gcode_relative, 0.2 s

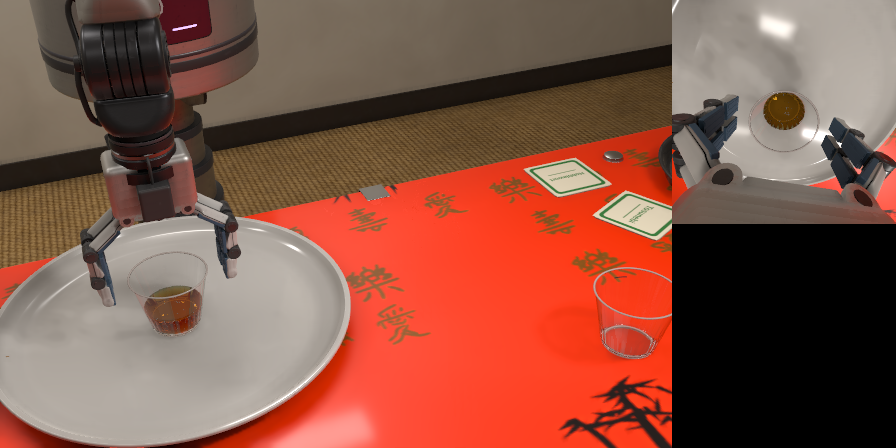R 535 -75 66, 0 0 -100, 0 100 0, 120. Camera 1260 -115 570, -80 26 -53, 34 94 -4

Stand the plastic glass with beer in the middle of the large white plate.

G91 G1 X0.8 Y-0.3 Z10.5
